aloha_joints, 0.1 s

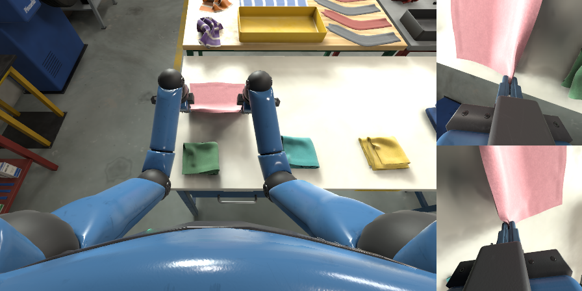R joints -11 24 94 0 -100 -76, 616 -110 886, 30 6 -95, 95 -6 30, 4. L joints -8 24 93 1 -100 -81, 623 131 885, 29 -6 -95, -96 -2 -29, 6. Torso joints 636. Base. Head 0 62. Camera 95 0 1543, 47 0 -88, 0 -100 0
[-0.148, 0.427, 1.622, 0.018, -1.747, -1.409, 0.07, -0.191, 0.414, 1.643, 0.006, -1.746, -1.332, 0.04, 0.636, 0.000, 0.000, 0.000, 0.000, 1.078]

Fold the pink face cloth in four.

[-0.160, 0.351, 1.759, 0.018, -1.768, -1.401, 0.08, -0.199, 0.341, 1.774, -0.002, -1.768, -1.347, 0.00, 0.636, 0.000, 0.000, 0.000, 0.000, 1.078]
